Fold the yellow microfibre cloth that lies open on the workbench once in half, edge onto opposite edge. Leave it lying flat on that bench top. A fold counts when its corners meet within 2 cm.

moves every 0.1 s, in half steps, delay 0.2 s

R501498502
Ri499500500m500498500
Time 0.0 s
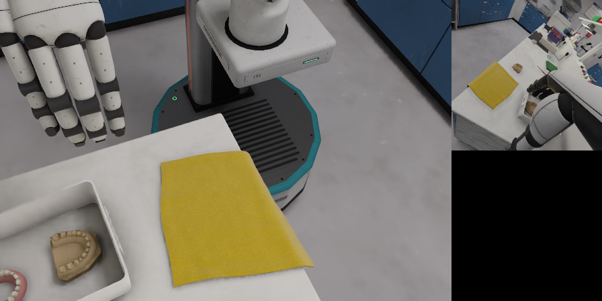C555 R468605345501600500539500408136t521485675i530648677m506649678r482650673l460647646e516561451

Ri497500500m500473498r500485502l500497502
Ri494500500m501437479r501441491l502469509
R503498501i493500499m502423446r502416458l509424494
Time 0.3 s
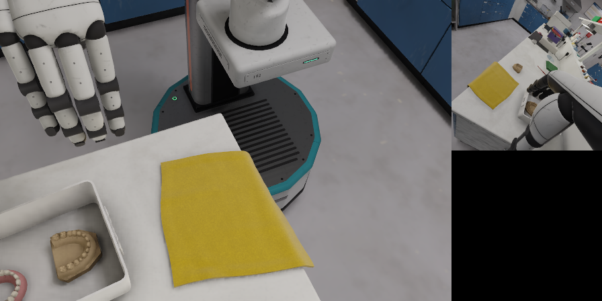C555 R468604345501600500539500408136t521485675i530648677m506649678r482650673l460647646e516561451

Rm503445439r503429424l511414454
Rm502477457r501468434l507445436
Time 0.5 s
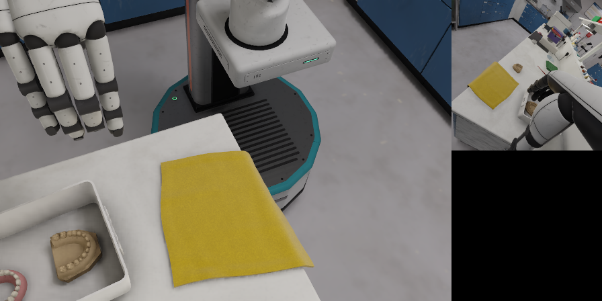C555 R468604345501600500539500408127t521485675i527648677m506617674r482627674l461638650e516561451

Rr501494465l501486451
Rm500498491l500502478
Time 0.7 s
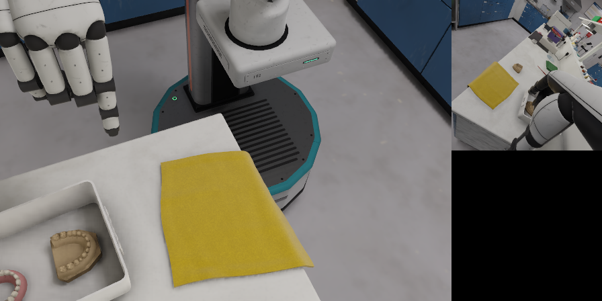C555 R468604345500600500539500408100t521484675i523644678m508567628r484562630l468570638e516561451

Ri499501500m500500493r501500497l501501492
R504500500500504500500t500506501i499496500l501500495
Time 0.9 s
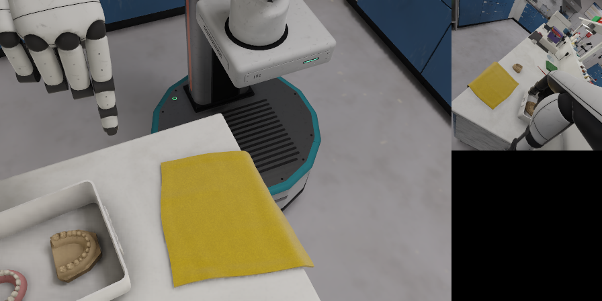C555 R468604345500600500539500408097t521484675i522643678m509562612r485557596l470554594e516561451

R507500497498508501500t500511501i500490500
R516500491498518501500t500513501i500488500
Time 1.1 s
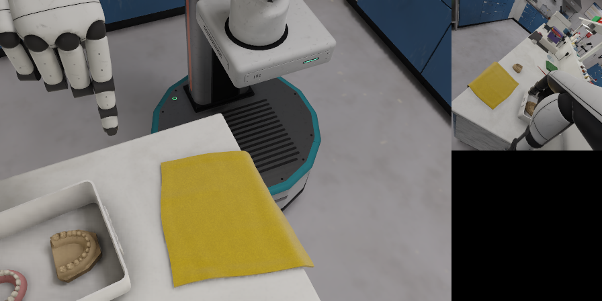C555 R468604345501600500539500408097t521484675i522643678m509562607r485556595l469555587e516561451

R524502485500528500500t500513500i500489500
R533506480501538502500t500512500i500488500
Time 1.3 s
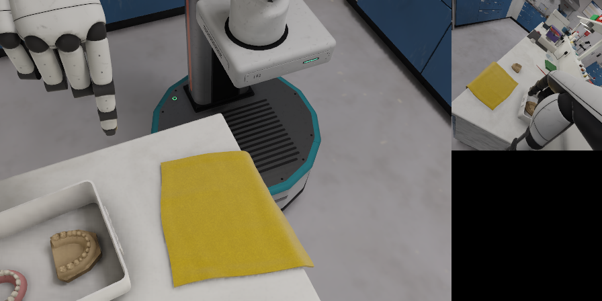C555 R468605344500600500536500407088t522490676i521638678m509562605r486557593l470555585e517560452

R537510475499546503500t500513500i500488500
R539514475496552502500t500513500i500489500
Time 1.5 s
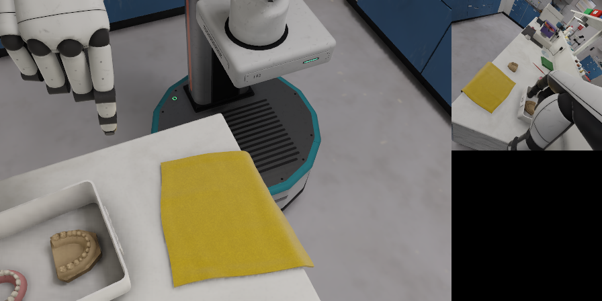C555 R471605343501600500526500403076t522499677i521630678m509562605r486557593l469555585e519559454

R539516475496552502500t500512500i500488500
R539518475499550503500t500511500i500488500
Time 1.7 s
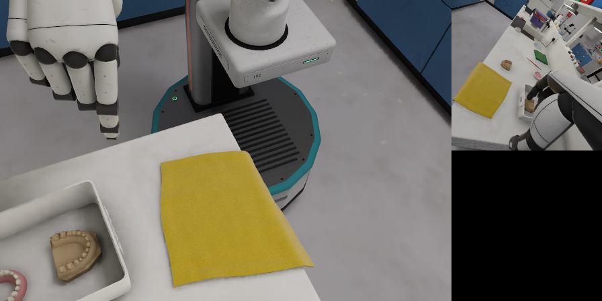C555 R475607340501600501509501400064t522507677i521622678m509562605r486557593l470555585e524558457

R539520475499550503500t500510500i500490500
R539522475499550503500t500510500
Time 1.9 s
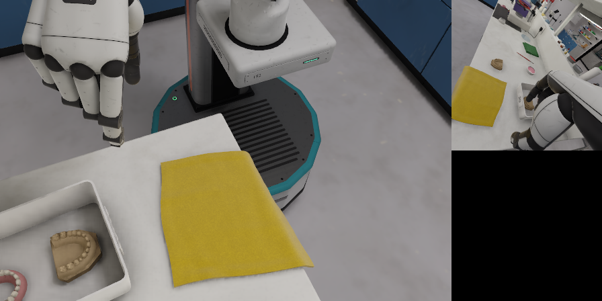C555 R479609337501600500488501401053t522515677i521615678m509562605r486557593l470555585e528557460

R537526474499550503500t500506500i501492499m500500499r500501499l501500499
R537530474498550501500t500499500i500499500m500500501r500500501l501500500
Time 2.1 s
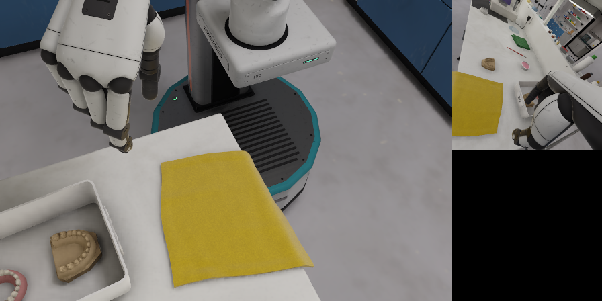C555 R483611334501600501470501405043t522521677i521608678m509562605r486557593l470555585e530556461

R538534473498552501500t500501500m500500501r500500501
R540536470499556503500m500500501r500500501
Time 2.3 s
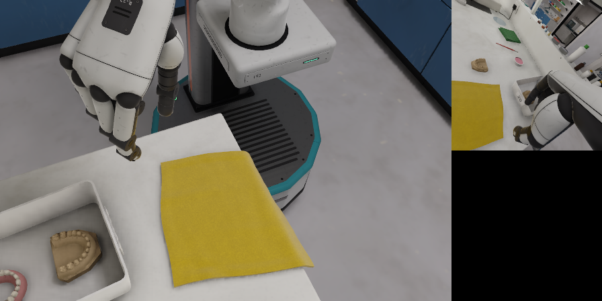C555 R487614332501600501452501412036t522526677i522605678m509562605r486557593l470555584e531556461

R540540470500558504500
R537544474499556503500
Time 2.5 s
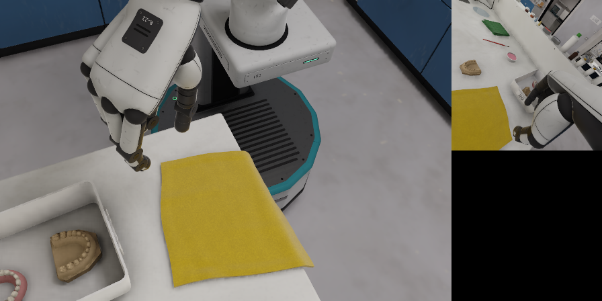C555 R491618329501600500435501424037t522525677i522605678m509562606r486557594l470555584e532557458

R534546477501550502500t500501500
R527544482503544501500
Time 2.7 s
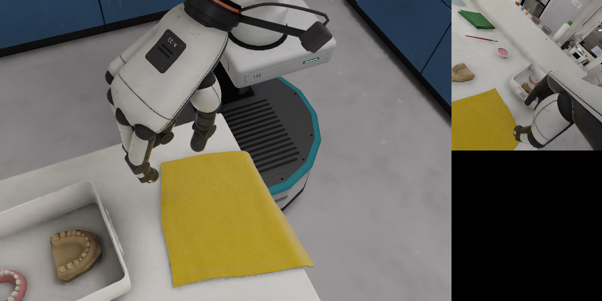C555 R495622325500600499420499440035t521527677i522605678m509562606r486557594l470555585e533558453

R523542484503538501500
R517534489501528502500
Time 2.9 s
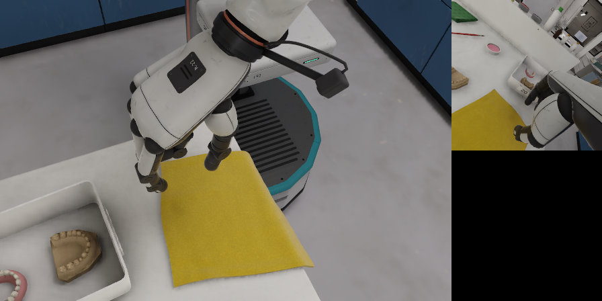C555 R499627323499600499410499457035t521527677i522605678m509562606r486557594l470555585e534560446

R512528493500522500500
R506520498500514500500
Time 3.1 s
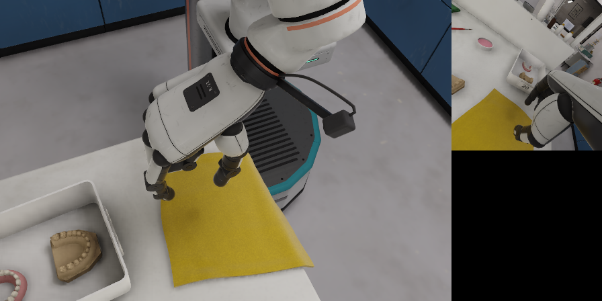C555 R501632321499600499404499471035t522528677i522605678m509562606r486557594l470555585e535562440

R502512499502508499500
R501504502
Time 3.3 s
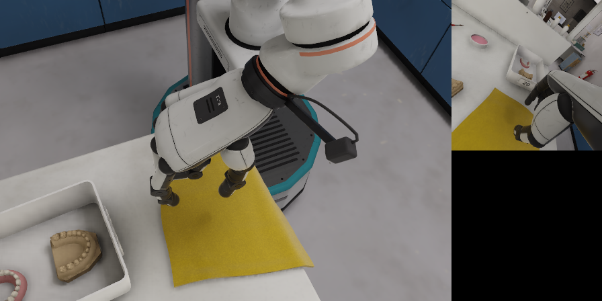C555 R503635320498600499402498480035t522528677i522605678m509562606r486557594l470555585e535564436

hold
hold
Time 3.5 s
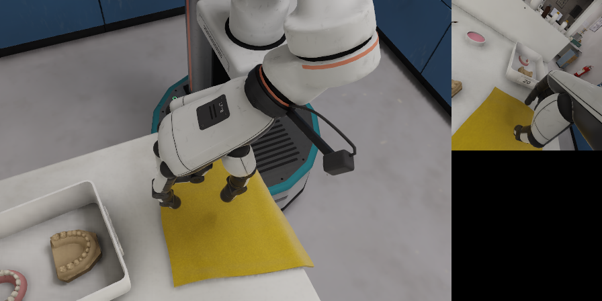C555 R503637320498600500401498483035t522528677i522605678m509562606r486557594l470555585e536565434

hold
hold
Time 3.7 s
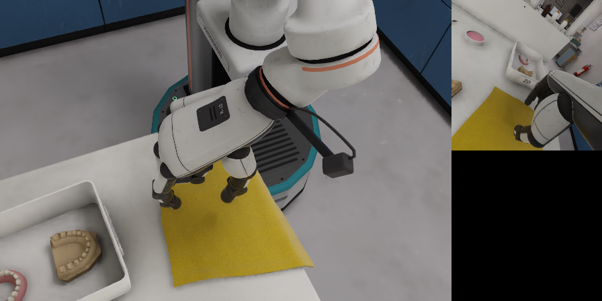C555 R503637320498600500401499483035t522528677i522605678m509562606r486557594l470555585e536565434

hold
R499496503
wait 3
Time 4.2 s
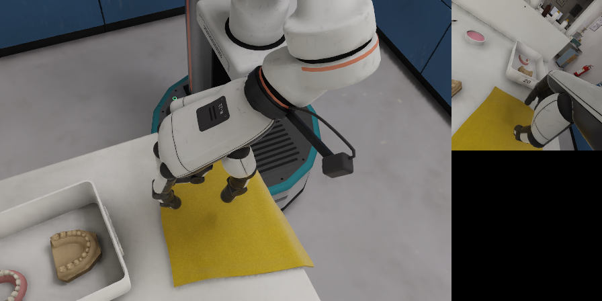C555 R503637320498600500401499483035t522528677i522605678m509562606r486557594l470555585e536565434

R502500504
R502506504
R503508503
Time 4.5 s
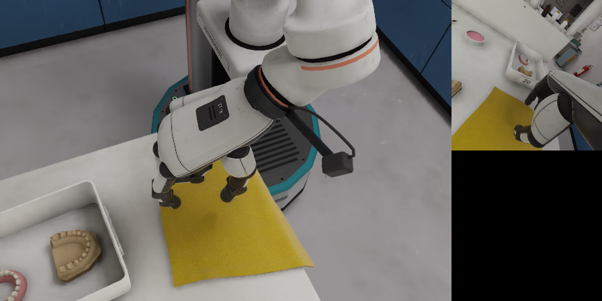C555 R503637320498600500401499483035t522528677i522605678m509562606r486557594l470555585e536565434

R503510503
R503508501
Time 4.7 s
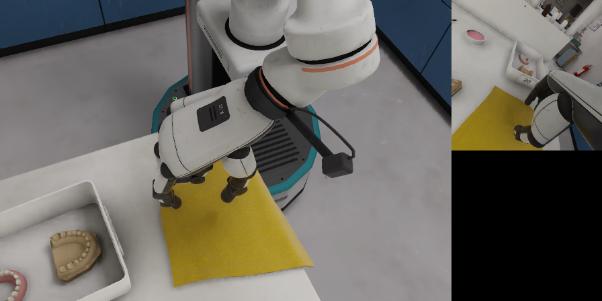C555 R503638320499600500401499483035t522528677i522605678m509562606r486557594l470555585e536565434

R503508501
R503508503
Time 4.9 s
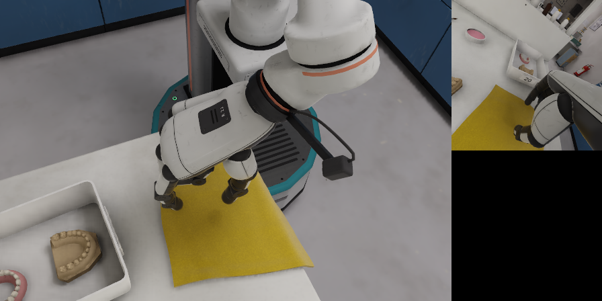C555 R504639320498600500401499483035t522528677i522605678m509562606r486557594l470555585e536565434

R503510503
R503510503
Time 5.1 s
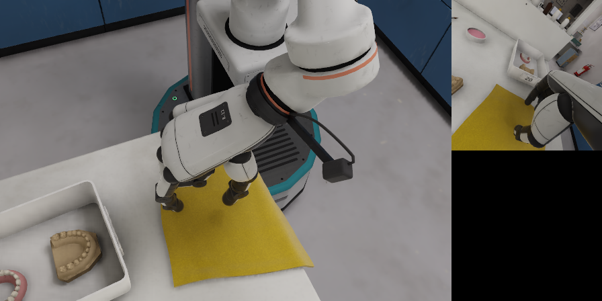C555 R504640320498600500401499483035t522528677i522605678m509562606r486557594l470555585e536565434

R501510502
R501508502
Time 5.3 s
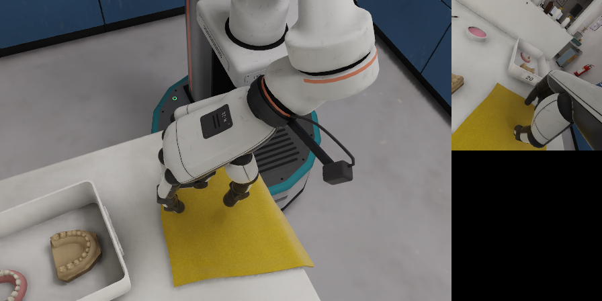C555 R504642320498600500401499483035t522528677i522605678m509562606r486557594l470555585e536565434

R501508502
R501508502
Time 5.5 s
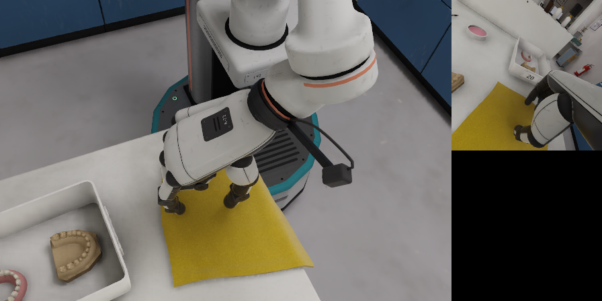C555 R505643320498600500401498483035t522528677i522605678m509562606r486557594l470555585e536565433

R499510503
R499510503
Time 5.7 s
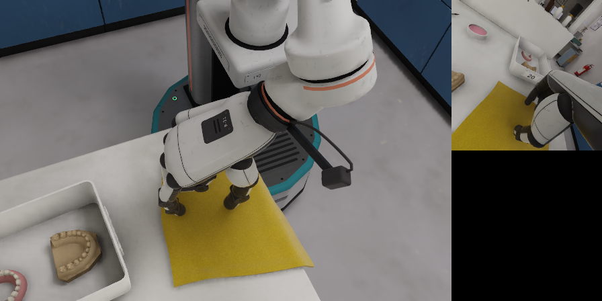C555 R505644320498600500401498483035t522528677i522605678m509562606r486557594l470555585e536565433

R499510503
R501510502
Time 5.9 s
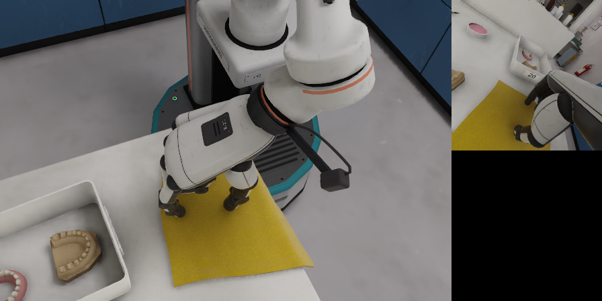C555 R505645320498600500401499483035t522528677i522605678m509562606r486557594l470555585e536565433

R501510502
R499498503
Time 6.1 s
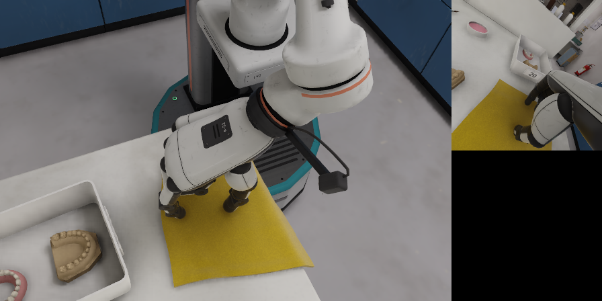C555 R505646320498600500401499483035t521528677i522605678m509562606r486557594l470555585e536565433

hold
hold
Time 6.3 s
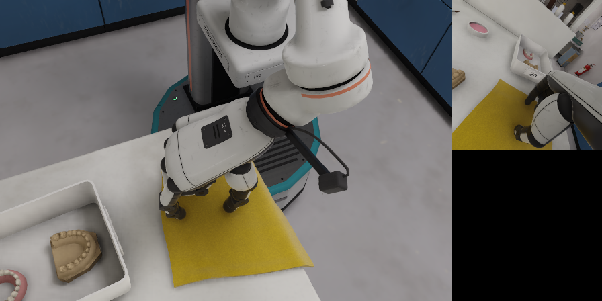C555 R505646320499600500401499483034t521528676i522605678m509562606r486557594l470555585e536565433

hold
hold
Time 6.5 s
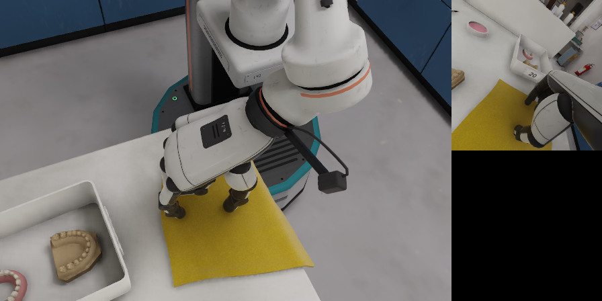C555 R505646320499600500401499483035t521528677i522605678m509562606r486557594l470555585e536565433

hold
R501500502
R501502502
R497502499500498500500
R493500499500494500500
R488500497498490501500i499499499
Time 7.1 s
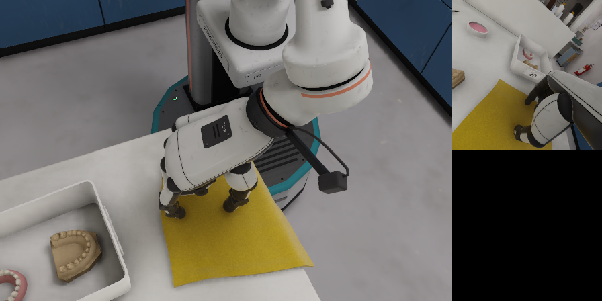C555 R505646320499600500401499483034t521528677i522605678m509562606r486557594l470555585e536565433

R484500494498488501500
R482500494501486502500
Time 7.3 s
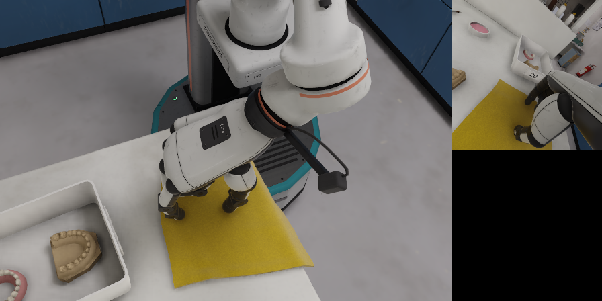C555 R504646320499600500402499481035t521527677i522605678m509562606r486557594l470555585e536565433

R482502494501486502500i500501500
R487500495498490501500i500501501
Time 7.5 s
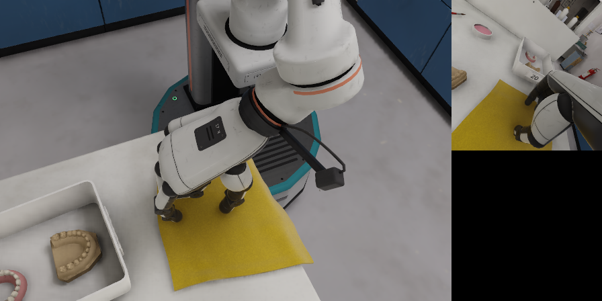C555 R503646319499600500403499477034t521527677i521604677m509562606r486557594l470555585e535565434

R490500498498494501500
R494498500
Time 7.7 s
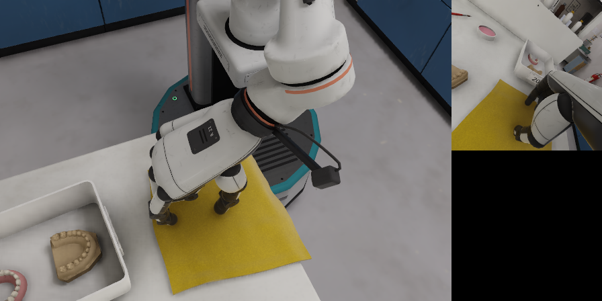C555 R501646318498600500404499471035t521527677i521604677m509562606r486557594l470555585e534565434

R498492501t500502500
R501478502
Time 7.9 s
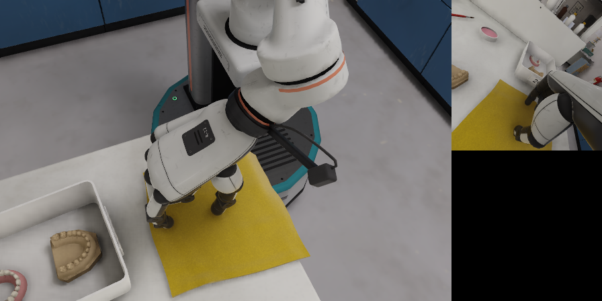C555 R500646317499600500405499469036t521527677i521605678m509562606r486557594l470555585e534564435

R501466502
R499472503
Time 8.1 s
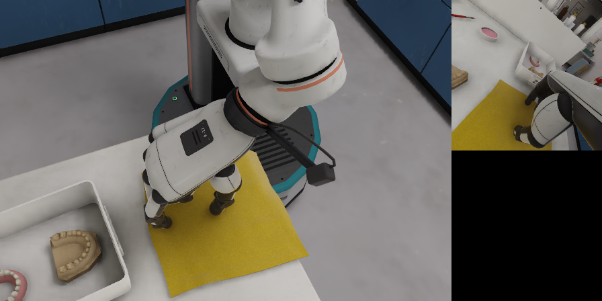C555 R499646317499600500405499469035t521527677i521606678m509562606r486557594l470555585e534564435

Rt500499500
hold
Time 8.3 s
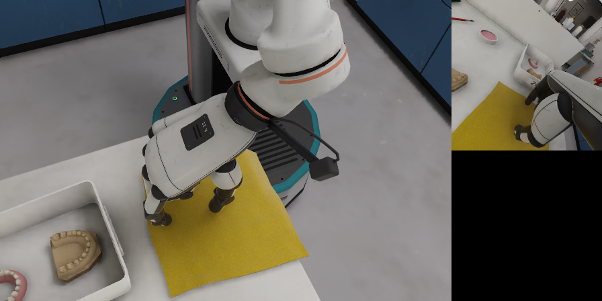C555 R499643317498600500405498469034t521528677i521606678m509562606r486557594l470555585e534564435

hold
R509492505497500508500t500495500i500504500
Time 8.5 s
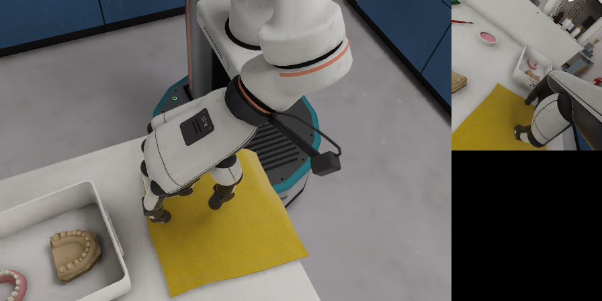C555 R499641317498600500405498469034t521528677i521606678m509562606r486557594l470555585e534564436

R518486507494502516500
R529484512494504522500i500504500
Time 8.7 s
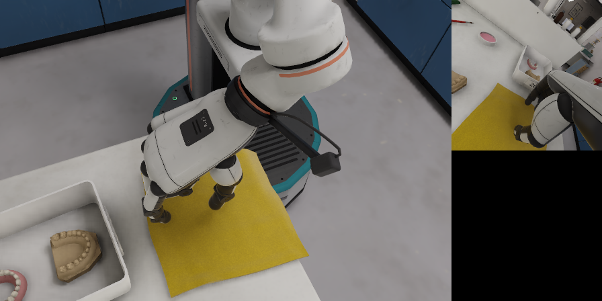C555 R499641317497600499405497469035t521528677i521606678m509562606r486557594l470555585e534564436

R534488514493504525500
R543490514492502527500
